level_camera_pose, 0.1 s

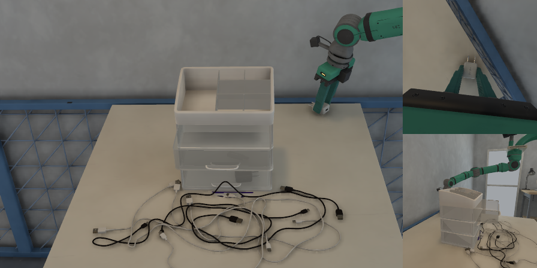R 324 884 1477, -18 97 17, 71 0 71, 35. Camera 905, -3 55 84, 100 5 0
R581721619482597517571500571035

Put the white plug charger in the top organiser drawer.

R581719619482597517571500571025
